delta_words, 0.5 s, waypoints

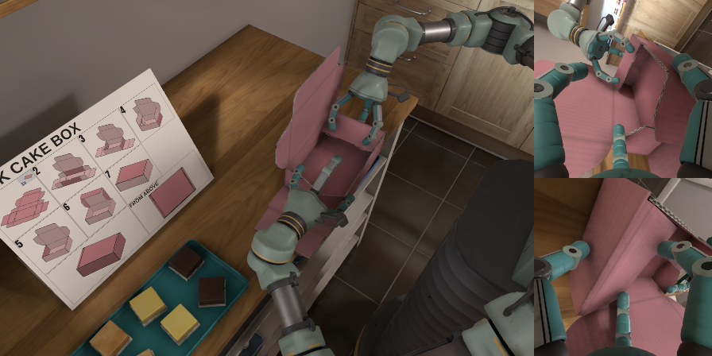R 224 763 759, -27 86 -42, -46 -51 -73, 87, tips 0 -52 147, 45 26 147, -45 26 146. L 145 731 584, 56 6 83, 64 60 -47, 118, tips 0 70 149, 46 -27 146, -64 -45 148. Base. Camera 1686, 1 78 62, 100 -1 0

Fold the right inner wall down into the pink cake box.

R left 1 down 8 tipaway 4 tipright 2 close 9t500502500i496497500m504497500 L left 1 down 4 away 1 tipnear 1 tipright 1 open 5t500499500i500500500m489503497 B500500500
